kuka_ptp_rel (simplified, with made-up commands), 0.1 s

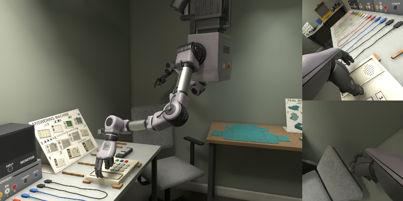R joints 34 28 98 28 -94 4, 592 -425 369, 0 0 -100, 100 0 0, 0, tips 33 78 94, 26 110 121, 5 40 64, -11 37 59, -27 36 54. L joints -14 37 90 8 -85 109, 299 584 62, 3 -12 -99, 25 -96 13, 78, tips 16 -1 125, 25 -93 126, 5 -94 125, -11 -40 66, -27 -37 59. Torso joints 730. Base. Camera -462 1321 543, 55 -82 -14, -83 -55 -1

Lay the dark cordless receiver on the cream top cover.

L: PTP_REL {A1 -0.21, A2 -0.21, A3 0.98, A4 -0.43, A5 -0.21, A6 -0.83}
L: GRIP(77.4)
L: SET_middle({middle_x 0.0, middle_y 1.3, middle_z 0.0})
